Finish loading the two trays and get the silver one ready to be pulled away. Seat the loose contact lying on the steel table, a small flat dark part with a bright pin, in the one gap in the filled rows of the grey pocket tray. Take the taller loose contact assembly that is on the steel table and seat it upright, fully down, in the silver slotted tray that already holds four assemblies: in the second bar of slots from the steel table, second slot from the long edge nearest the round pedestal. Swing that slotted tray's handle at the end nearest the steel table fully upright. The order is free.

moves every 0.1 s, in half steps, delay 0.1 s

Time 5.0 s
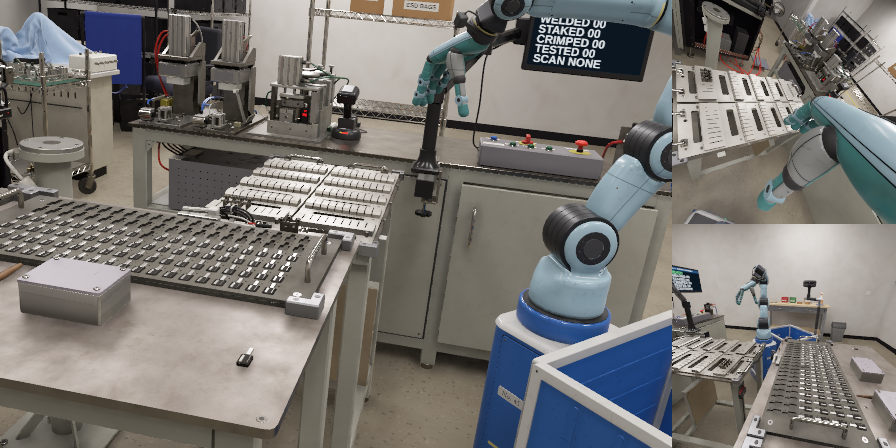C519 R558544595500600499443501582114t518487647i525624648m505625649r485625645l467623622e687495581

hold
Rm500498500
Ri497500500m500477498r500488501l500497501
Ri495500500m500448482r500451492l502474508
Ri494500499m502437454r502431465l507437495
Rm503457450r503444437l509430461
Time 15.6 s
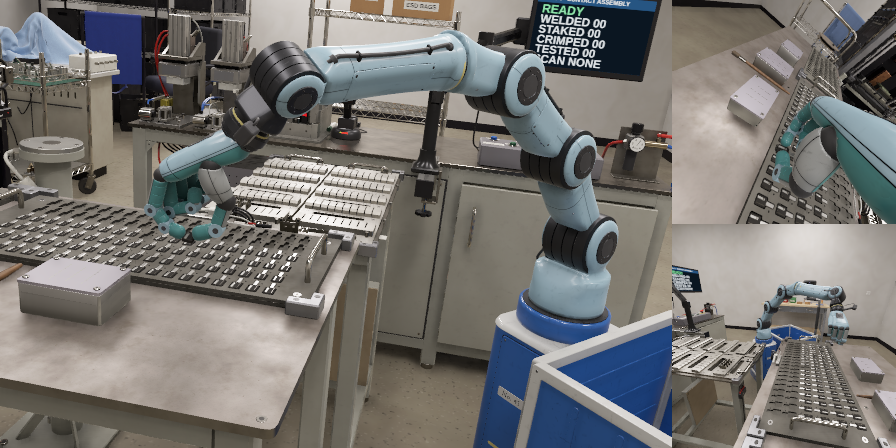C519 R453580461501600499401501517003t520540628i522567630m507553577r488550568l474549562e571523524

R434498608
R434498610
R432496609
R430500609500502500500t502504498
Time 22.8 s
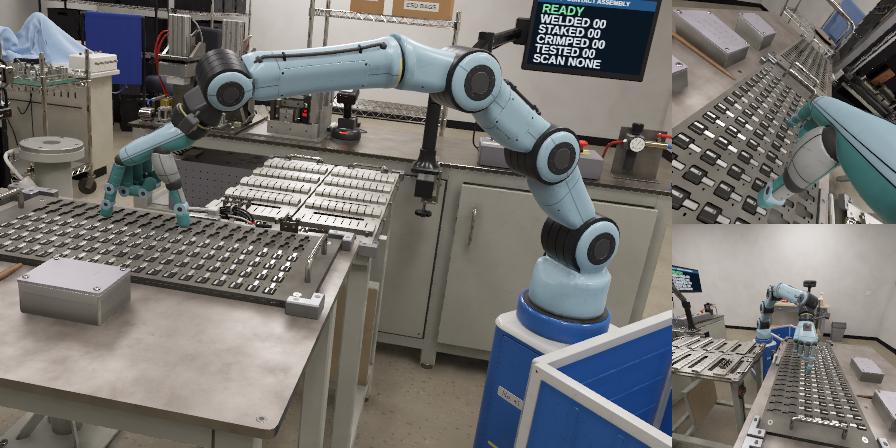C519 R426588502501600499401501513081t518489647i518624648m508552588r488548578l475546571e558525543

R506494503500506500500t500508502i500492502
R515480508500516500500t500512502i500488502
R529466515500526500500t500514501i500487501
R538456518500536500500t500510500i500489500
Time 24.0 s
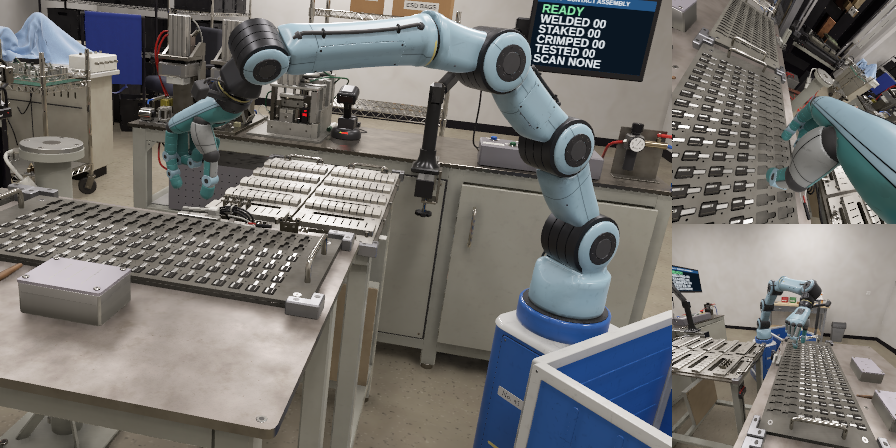C519 R445575511500600499421501561033t518520648i518588649m508552588r488548578l475547571e570515543

R567498529502546498500t500510500i500495500
R565500529502546498500t500501500
R565500529502544498500t501505499i501493499m500500498r500500498l500500498
R567498529500544498500t500502500i500498500m499500500r500500501l501500500
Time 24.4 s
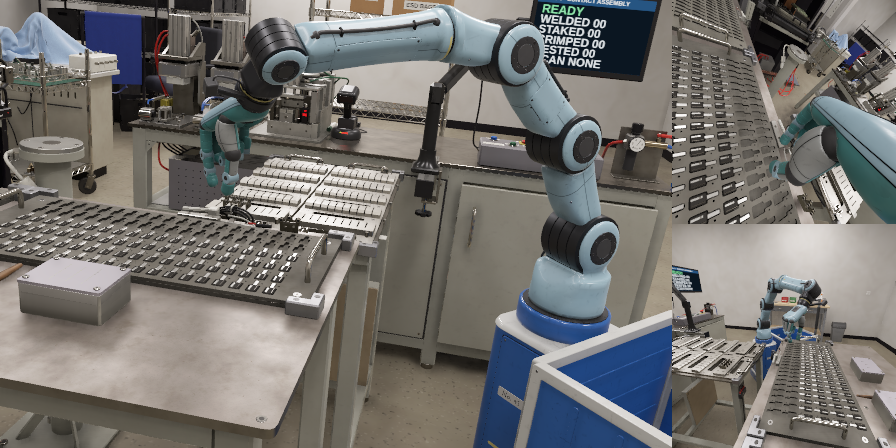C519 R456574516499600499440501580018t518530648i518580649m508552588r488548578l475547571e575512543

R567500529500546498500t500503500i500499500r500500501
R567500529500546498500t500506499i500496499m500500498r500501499l500500499
R565502531502546496500t500501500i500501500m500500501r500501500l500500501
R565502533502546496500i499502500r500500501l500500501
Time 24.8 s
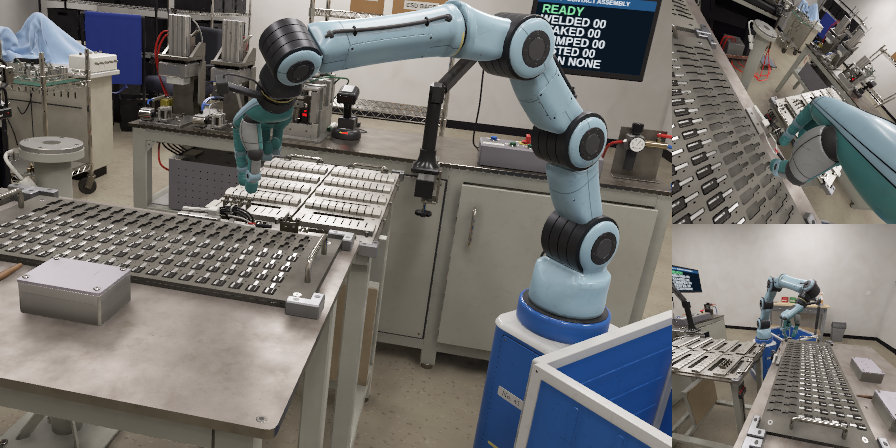C519 R468574521499600498463501593012t518534648i519576649m507552587r488548578l475547570e579509545

R565504533500546498500m500500502l500500501
R565512531500546498500
R559522527500538498500
R546536519500526496500
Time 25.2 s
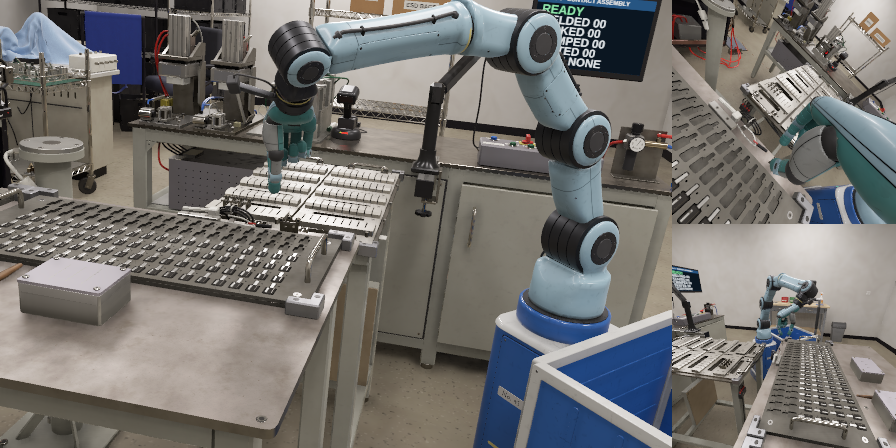C519 R479575526498600499490501599013t518534648i518577649m507552589r488548579l474546571e582507546

R531542513
R515540508500506498500
R508532505
R502520502
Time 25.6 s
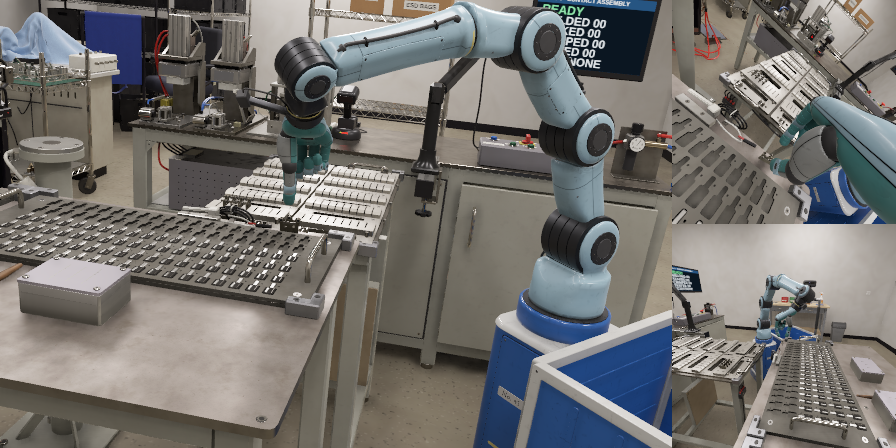C519 R485581529499600499501501600014t518533648i518577649m507552589r488548579l474546571e584506548

hold
hold
hold
hold
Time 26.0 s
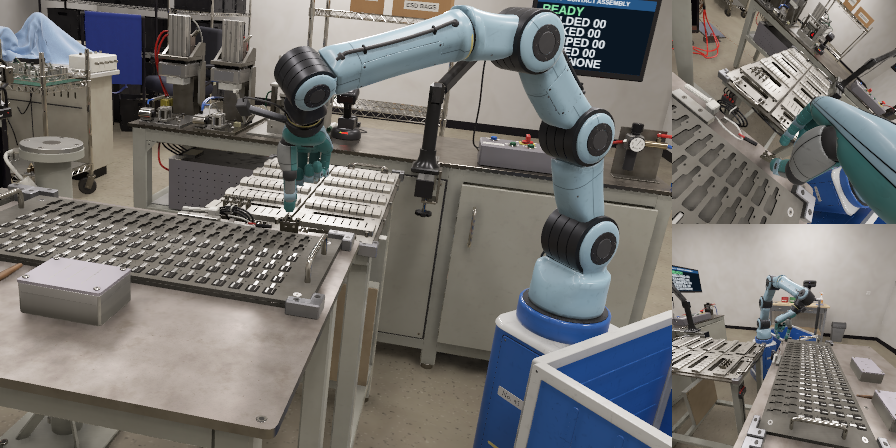C519 R486584529499600499501501600014t518533648i518577649m507552589r488548579l474546571e584506547

R500508498
R500518496500498500500
R500528496
R500530496
R500526498
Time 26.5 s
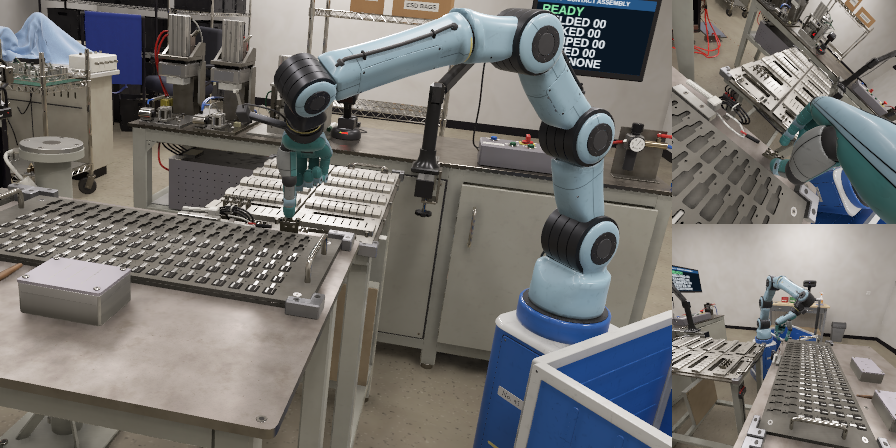C519 R485587528499600499501501600014t518533648i518577649m507552589r488548579l474546571e583507547

R500520500
R500512500
hold
hold
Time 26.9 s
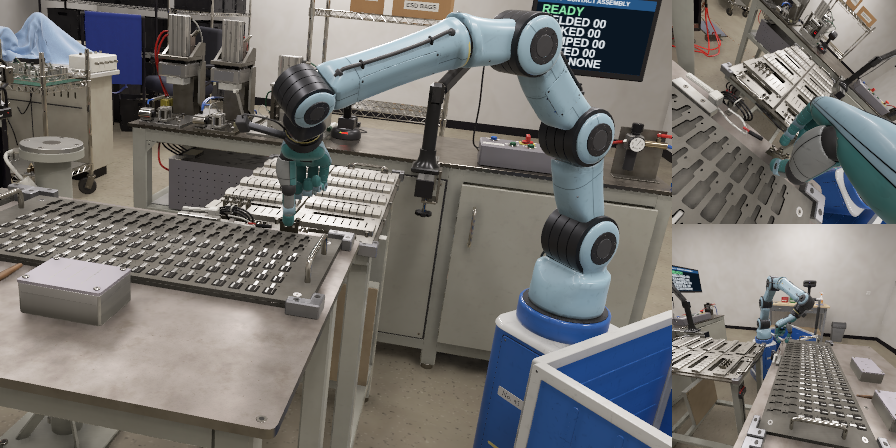C519 R485590528499600499501501600014t518533648i518577649m507552589r488548579l474546571e582508547

hold
Rt500503500i500499500
Rt500506500i501496500
hold
Rt500505500i500496500
Rt500505500i500496500
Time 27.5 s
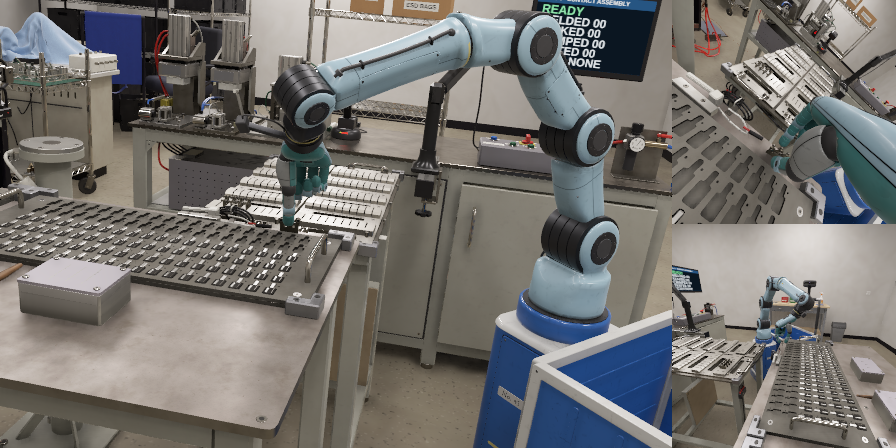C519 R485590528499600499501501600007t518538648i519574649m507552589r488548579l474546571e582508547

Rt500505500i500496500
Rt499505500i500496500
Rt500503500i500498500
Rt500504499i500497499m500500499r500500499l500500499
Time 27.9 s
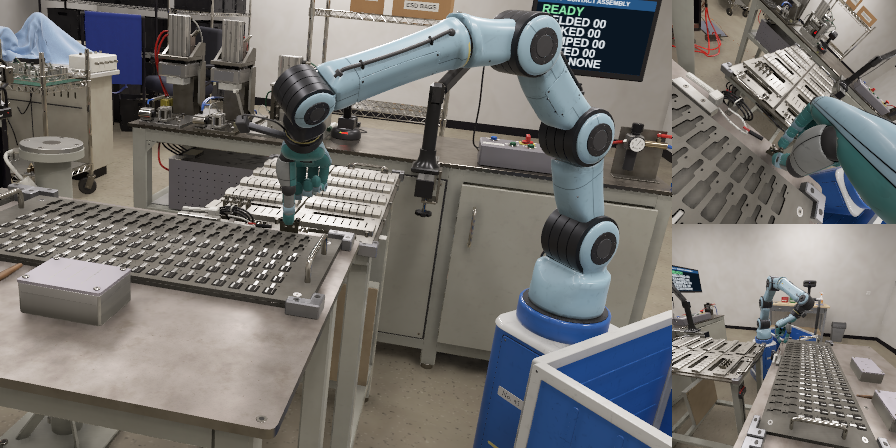C519 R485590528499600499501501600000t518543649i519571649m507552589r488548579l474546571e582508547

Rt501507497i501493497m500500496r500500497l501500497
Rt501510496i502490496r500500496
Rm500500496r500500496l501501497
Rt501510497m500500496r500500497l501501497
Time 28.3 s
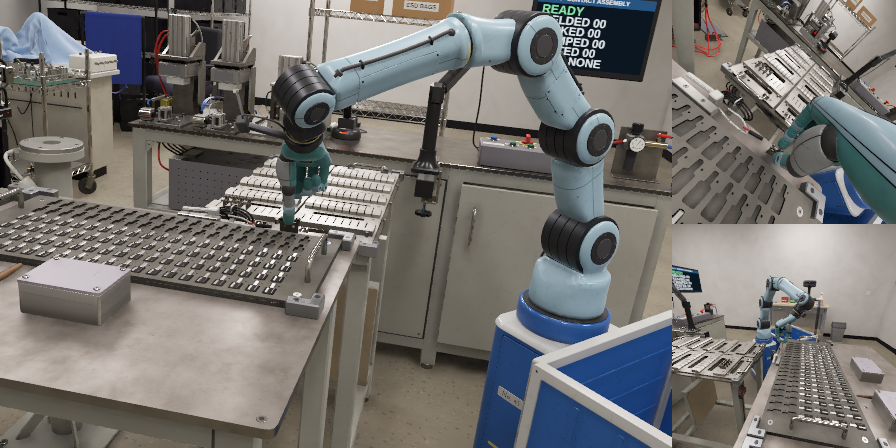C519 R485590528499600499501501600000t518544648i519569649m507552585r488548576l475546569e582508547

Rm500500496r500500497l501501497
Rm500500496r500500497l500500497
Rm500500496r500501497l500500497
Rr500501497
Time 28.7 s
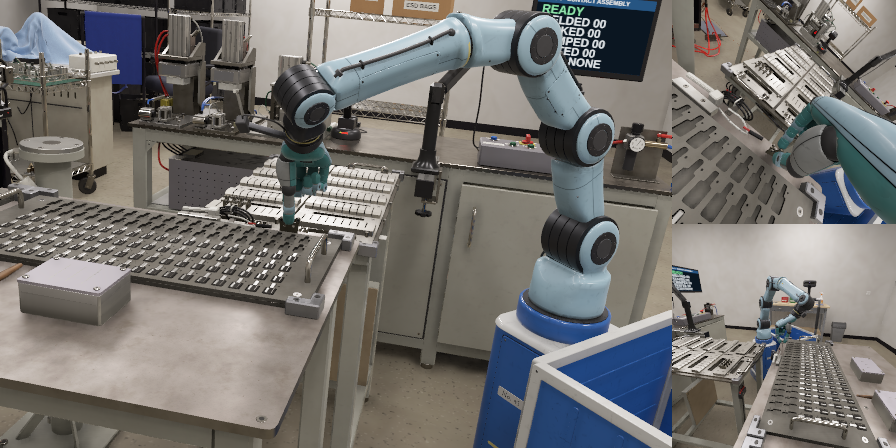C519 R485590528499600499501501600000t518544648i519569648m508552581r488548572l475548565e582508547

R500492500m500500497r500501497l500501497
R502478500m500501497
R500458504m500501497r499501498
R497440510500498500500l500501499
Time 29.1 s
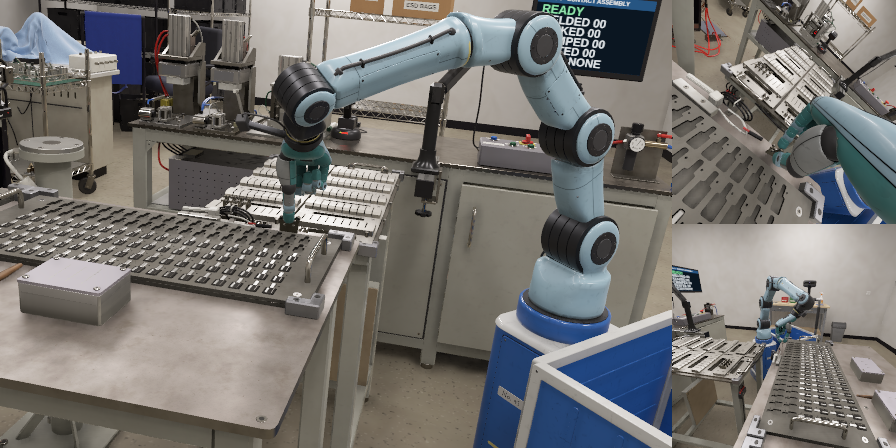C519 R485589528499600499501501600000t518544648i519569648m508553576r489549568l474548561e583507547

R488436533500490500500
R477444562500474500500t502510497r500502499
R468460589500462500500
R462478607502456500500
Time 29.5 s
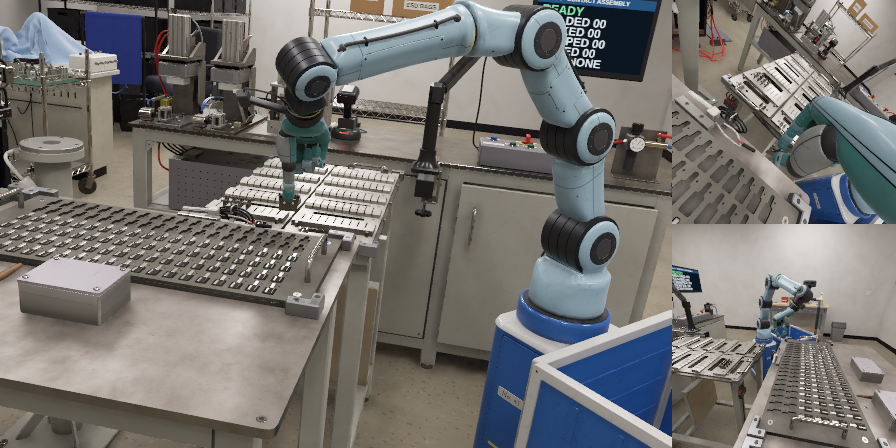C519 R484579533500600499495501600000t518544648i519569648m508553575r488550567l474549561e585505550

R462492613502454500500
R464498613502454500500
R464498613502454502500
R464498613502452502500
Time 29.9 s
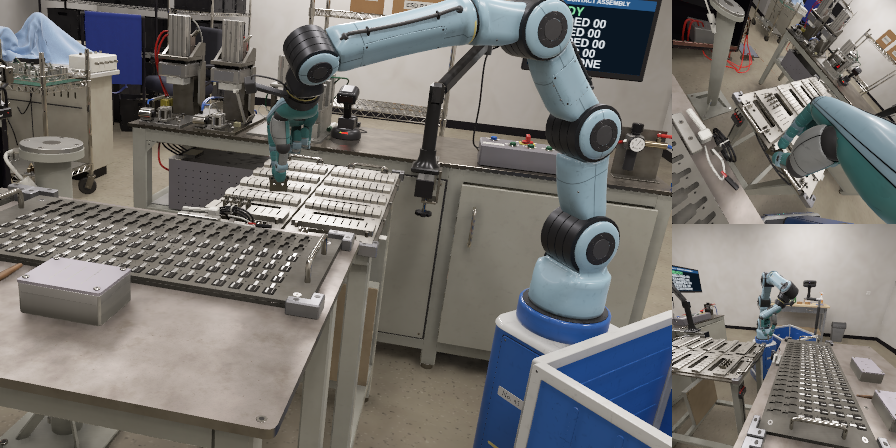C519 R477577551501600499469501595000t519544648i519569648m508553575r488551567l474549561e590500559

R461496615502452502500
R461498615502452502500
R461502615502454502500
R461506615500454502500
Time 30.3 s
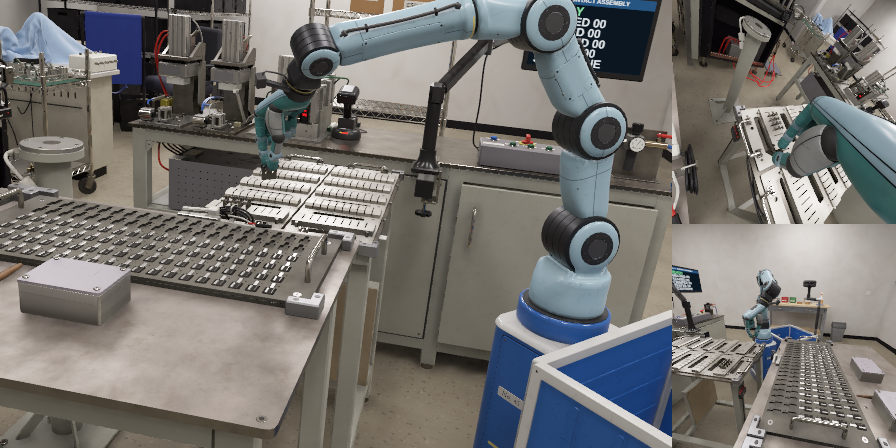C519 R470576571501600500443501582000t519544648i519569648m508553575r488551567l474549561e595498568

R462514613500454502500
R461520615502452502500
R461524615502452502500
R461526615502452502500
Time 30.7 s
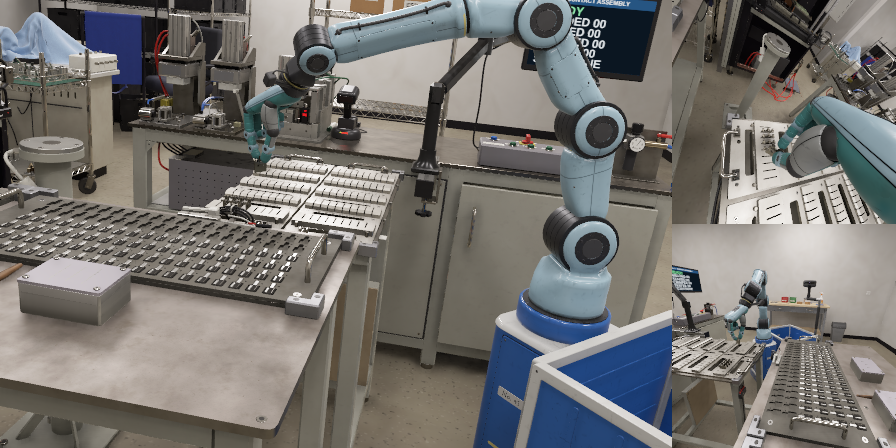C519 R464578590502600500423502564000t519544648i519569648m508553575r488551567l474549561e595497576

R461526615500454504500
R462526613500454504500
R462526613500458504500
R462530613500464502500
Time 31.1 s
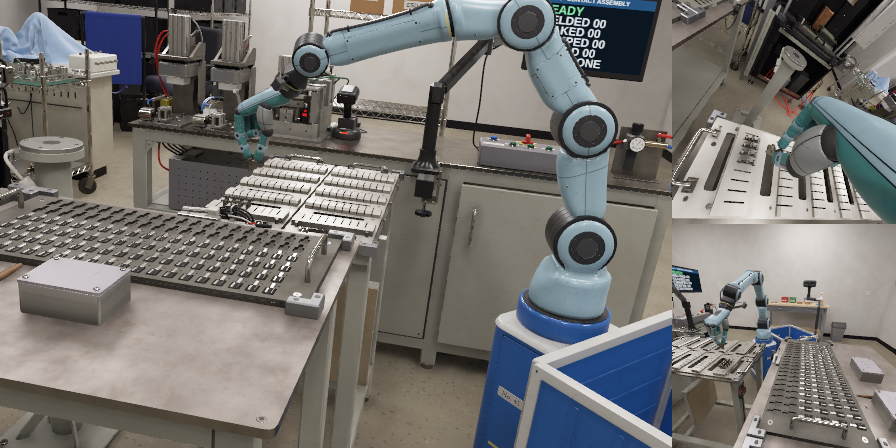C519 R457583609502600500408501539000t519544648i519569648m508553575r488551567l474549561e591499585

R465538603500474502500
R471552583
R480562556500494502500
R487564531
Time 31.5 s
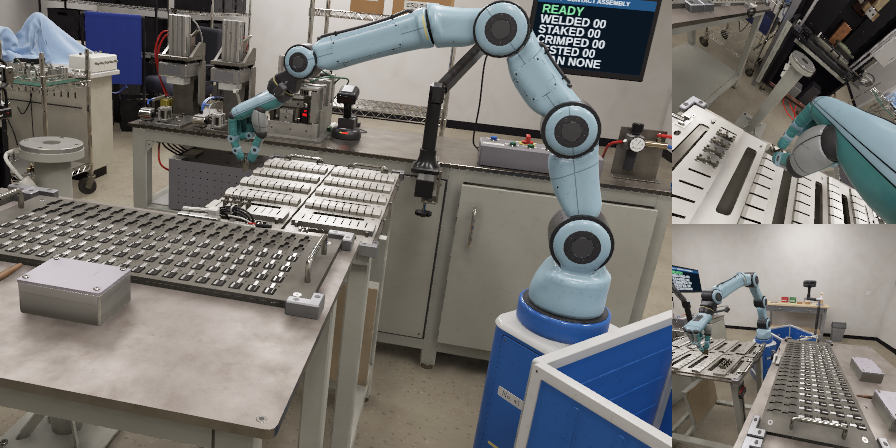C519 R451589627501600500403501523000t519544648i519569648m508553575r488551567l474549561e583504594

R495556513
R500542504
R500526502
R500514500
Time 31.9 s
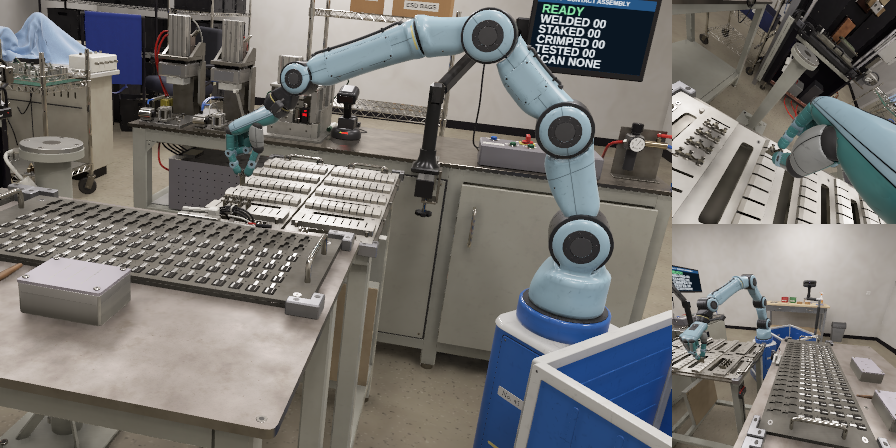C519 R449599631501600500402501522000t519544648i519569648m508553575r488551567l474549561e579507597

hold
hold
hold
hold
R502504504498498502500
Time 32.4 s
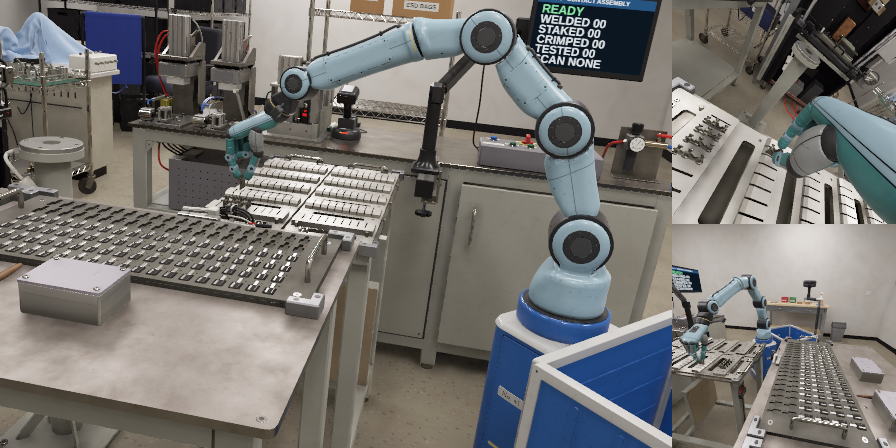C519 R449601631500600500402500522000t519544648i519569648m508553575r488551567l474549561e578507597

R503510506496494502500
R503512506
R502510504
R500506502
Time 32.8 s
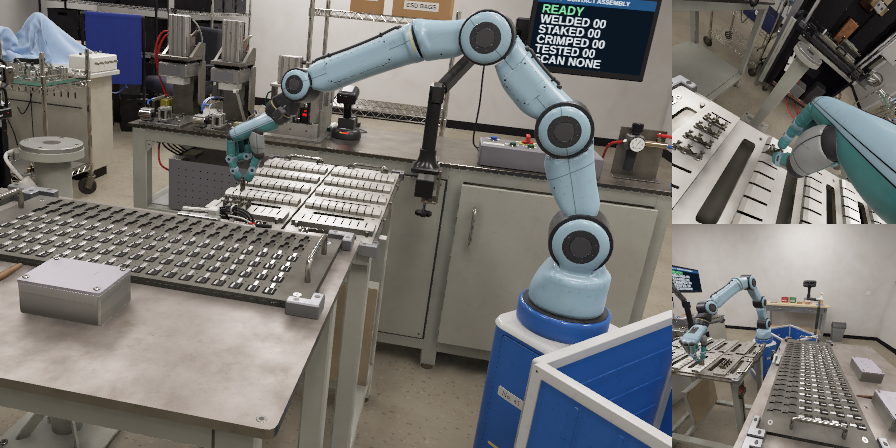C519 R449602631500600499402500520000t519544648i519569648m508553575r488551567l474549561e578508598

R498504502
hold
R496502500
R496502500
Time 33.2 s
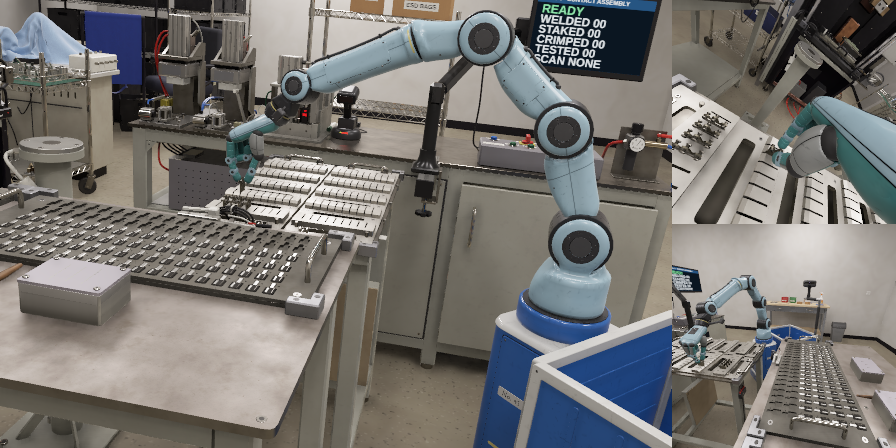C519 R449603632500600499402500520000t519544648i519569648m508553575r488551567l474549561e578508598

R496502500
R496500502
R496500502
R496500502
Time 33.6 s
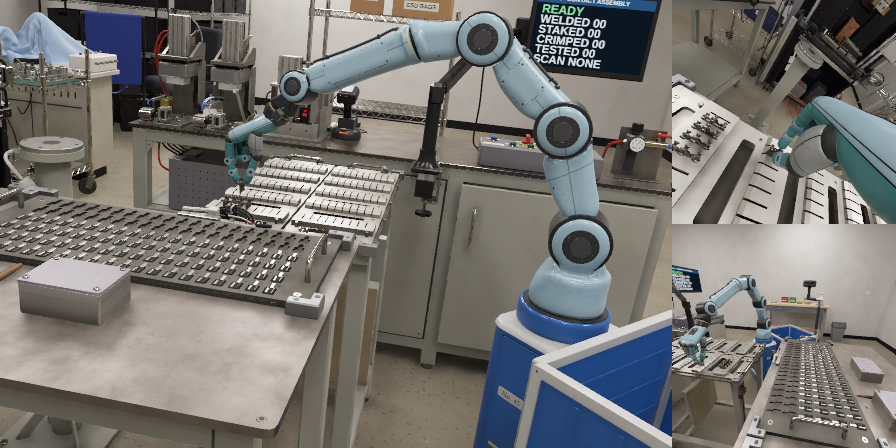C519 R448603632500600499402500520000t519544648i519569648m508553575r488551567l474549561e577509598

hold
R500502500
R504502498
R506502499
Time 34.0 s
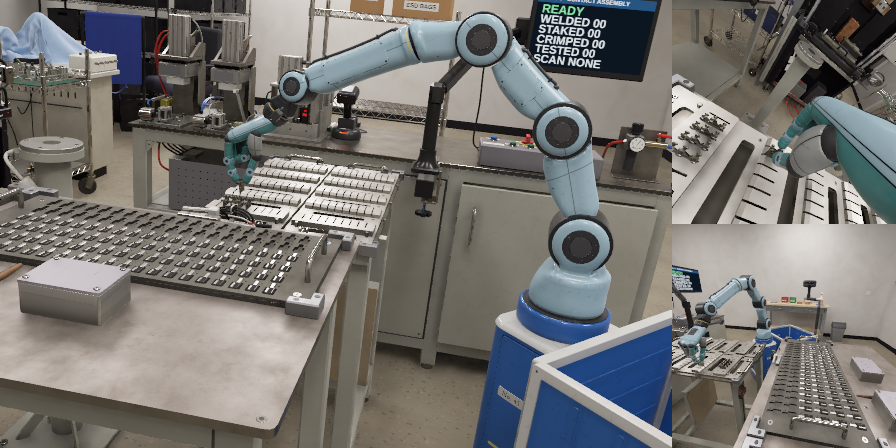C519 R448603632500600499402500520000t519544648i519569648m508553575r488551567l474549561e577509598

R506502499
hold
hold
R502500500
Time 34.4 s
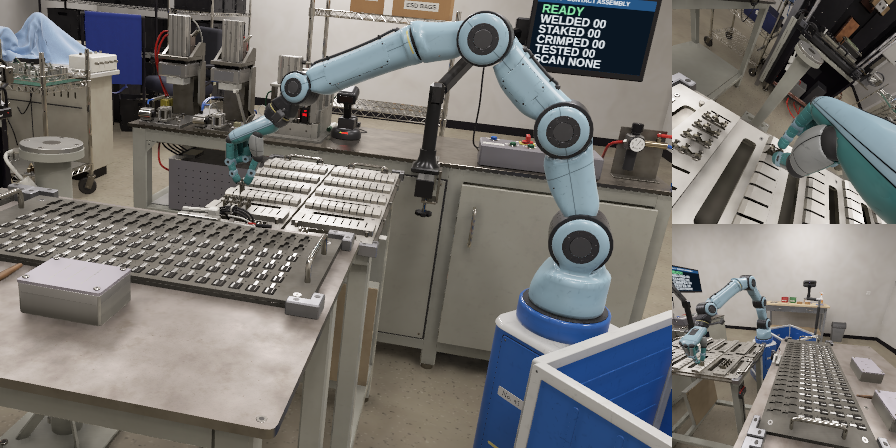C519 R449604632500600499402500520000t519544648i519569648m508553575r488551567l474549561e577509598

hold
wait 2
R500502500502500500500
R500504498
R500508496504500500500
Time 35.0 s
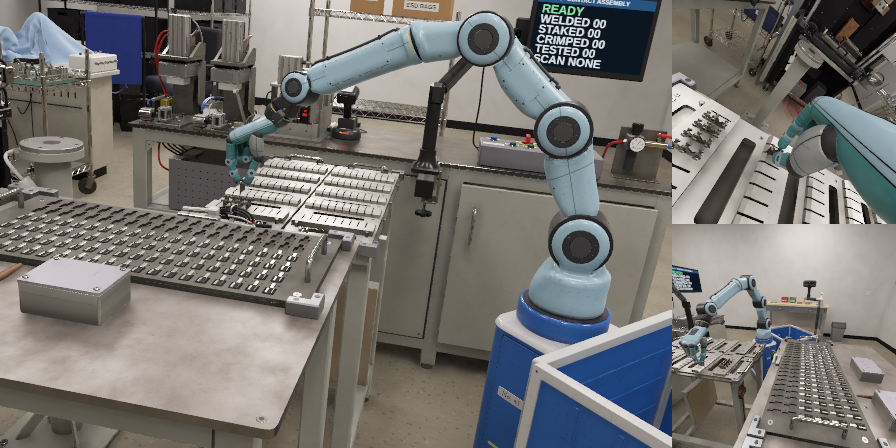C519 R449604632500600499402500520000t519544648i519569648m508553575r488551567l474549561e577508598

R500510496506500499500
R500510496
R500510498504500498500
R500508498
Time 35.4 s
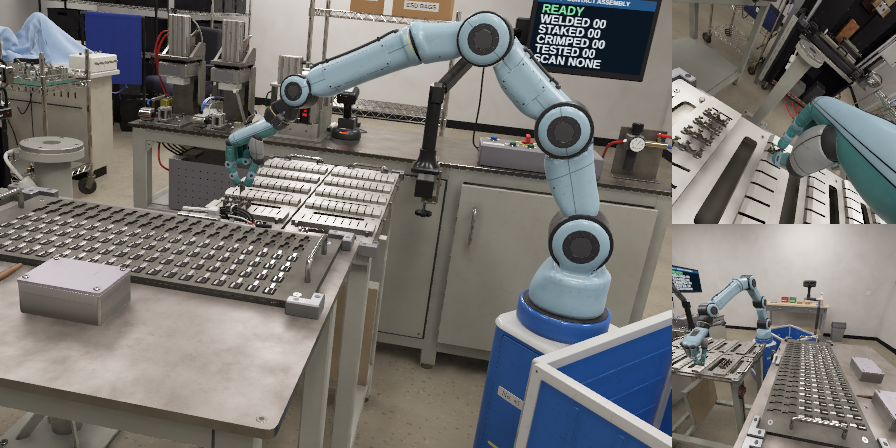C519 R449605631500600502402500520000t519544648i519569648m508553575r488551567l474549561e577509597

R500506498502500500500
R500504498
hold
R500502500
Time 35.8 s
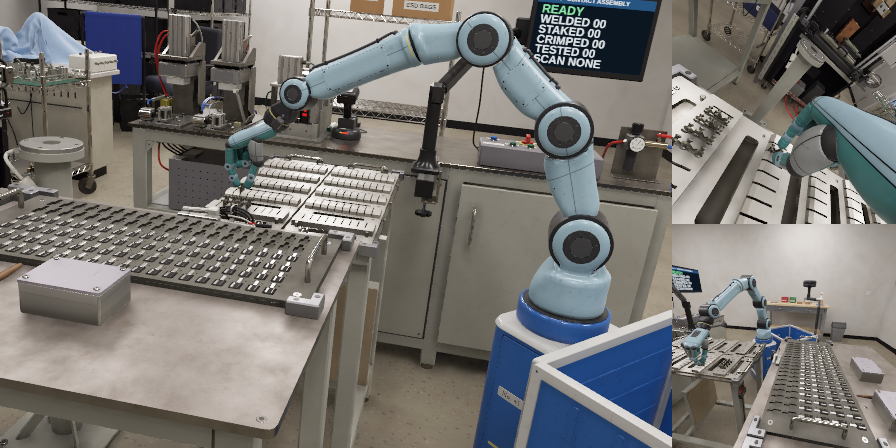C519 R449606631500600503402500520000t519544648i519569648m508553575r488551567l474549561e577509597

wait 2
Rt501505498i500496499
R500500500t499500500i500499500
Rt500499500i500501500
R502502500t500499500
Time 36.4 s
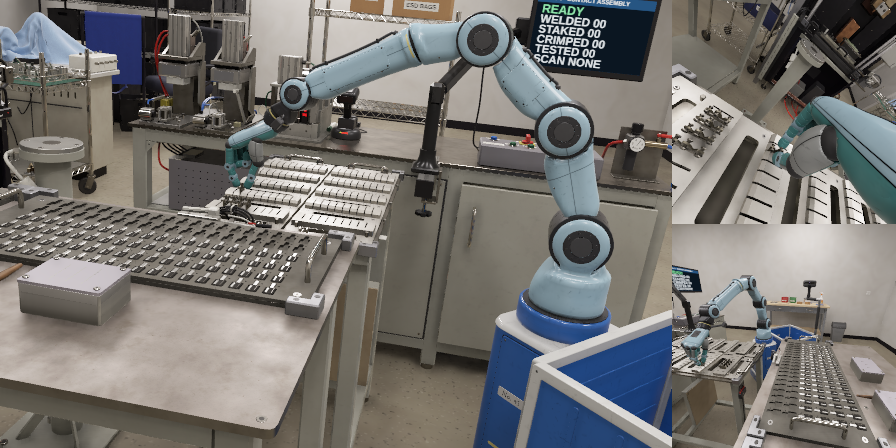C519 R449606631500600503402500520000t518544648i519570649m508553575r488551567l474549561e577509597

Rt500499500i500501500
R500500500i500501500
R498496500t501496500i500504500
R498492500
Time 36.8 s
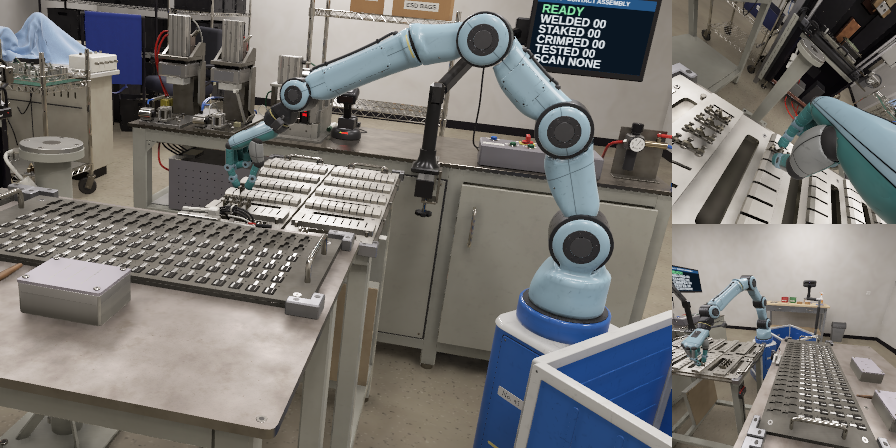C519 R449607631500600503402500520003t518542648i519572649m508553575r488551567l474549561e577509597

R500478500t500495500i499503500m500500502r500498503l501498502
R500464498500502500500m500498508r500496504l501498506
R501448492500506500500i499500500m500499506r500498507l500499505
R502440480502514502500t499499500m500497506l500499503
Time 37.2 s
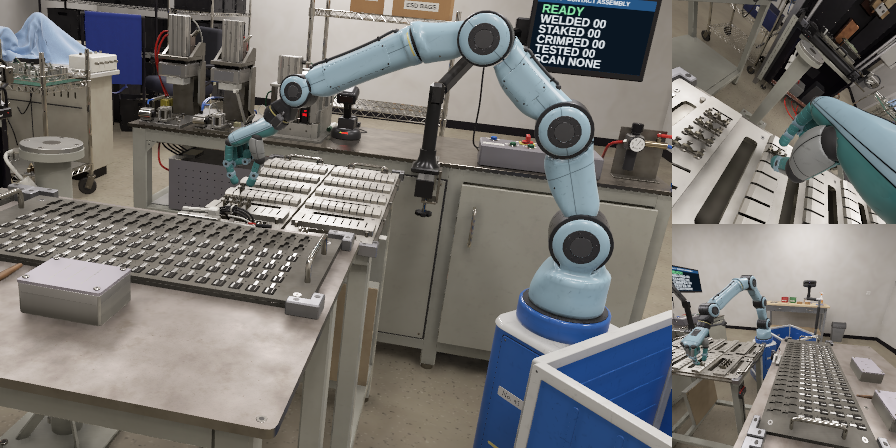C519 R449604631500600503402500520009t519537648i519576649m508552578r488549569l475547563e577508597

R504446466504526502500m500498505r500500503l500500502
R505458452506538505500r500500502l500500502
R504476440508544505500r500500502l501500502
R503488434508548505500m500501502r500500503l501500502
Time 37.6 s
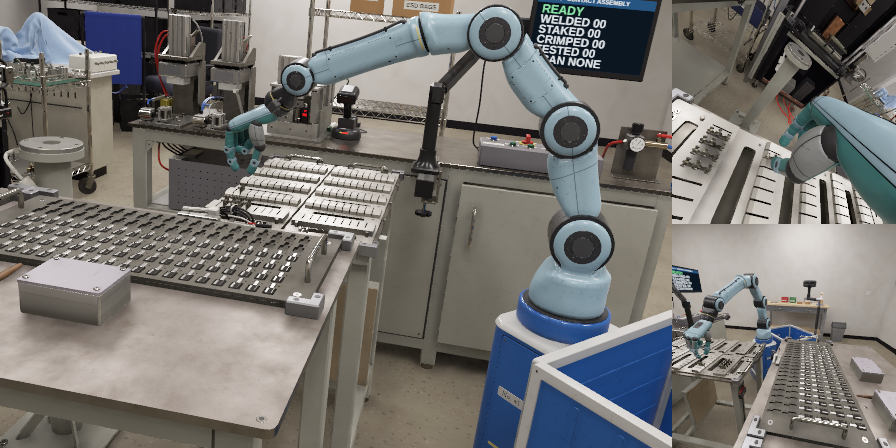C519 R450595626499600504405498533009t518536648i518576649m508549585r488548575l474547567e581505592

R501494432507548507500l501500502
R502500430507548507500r500500502l500500502
R502498430509548507500m499501502
R502500430510548505500
